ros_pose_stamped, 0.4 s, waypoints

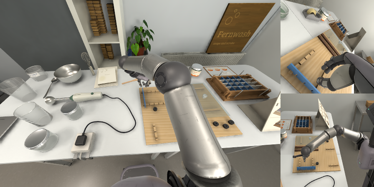R 570 -71 138, 0 -1 -100, 0 -100 1, 18, tips 13 24 105, 20 54 105, 6 55 105, -8 34 55. Base. Head -6 49. Camera 129 -4 564, 66 -7 -75, -10 -100 0
pose: {position: {x: 0.5698, y: -0.0712, z: 0.1377}, orientation: {x: 1.000, y: -0.002, z: 0.000, w: 0.003}}
gripper: {position: 0.0181}
thumb: {thumb_x: 0.0125, thumb_y: 0.0240, thumb_z: 0.1046}
index: {index_x: 0.0199, index_y: 0.0545, index_z: 0.1051}
middle: {middle_x: 0.0058, middle_y: 0.0549, middle_z: 0.1049}
ring: {ring_x: -0.0081, ring_y: 0.0336, ring_z: 0.0555}
base: {forward: 0.0000, left: 0.0000, turn_left: 0.000}
head: {pan: -0.098, tilt: 0.850}

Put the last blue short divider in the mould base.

pose: {position: {x: 0.5738, y: -0.0872, z: 0.1281}, orientation: {x: 1.000, y: -0.002, z: 0.000, w: 0.002}}
thumb: {thumb_x: 0.0125, thumb_y: 0.0238, thumb_z: 0.1046}
index: {index_x: 0.0198, index_y: 0.0545, index_z: 0.1051}
middle: {middle_x: 0.0057, middle_y: 0.0549, middle_z: 0.1048}
ring: {ring_x: -0.0081, ring_y: 0.0333, ring_z: 0.0547}
base: {forward: 0.0001, left: -0.0001, turn_left: 0.000}
